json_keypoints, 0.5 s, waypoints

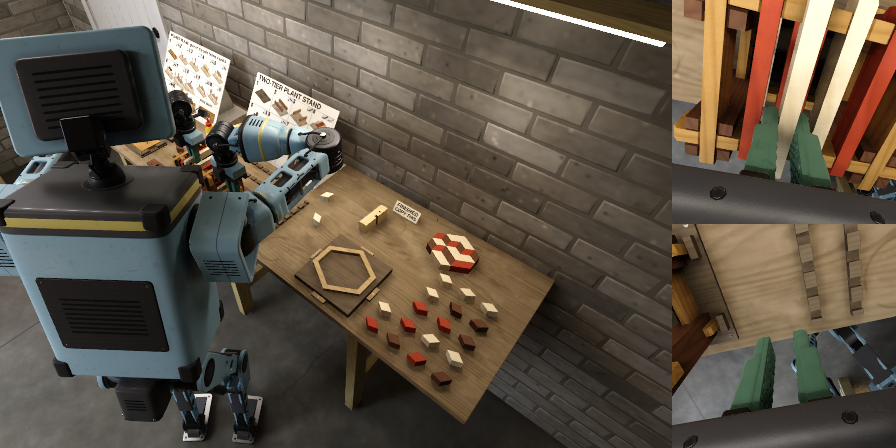R 383 -150 153, 0 0 -100, -63 -78 0, 17. L 533 13 159, 0 0 -100, -63 -78 0, 11. Base. Camera -586 -514 1076, 67 3 -74, 4 -100 0
{"right": {"points": [383.3, -150.2, 272.8, 394.9, -135.2, 152.8, 371.4, -164.2, 152.7]}, "left": {"points": [532.7, 13.3, 279.0, 522.8, 0.9, 159.1, 542.5, 25.3, 159.0]}, "base": [0.0, 0.0, 0.000]}

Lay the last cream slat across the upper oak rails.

{"right": {"points": [383.5, -150.3, 272.2, 395.0, -135.3, 152.2, 371.6, -164.3, 152.1]}, "left": {"points": [531.7, 10.7, 278.5, 525.4, 2.5, 158.6, 538.2, 18.3, 158.5]}}
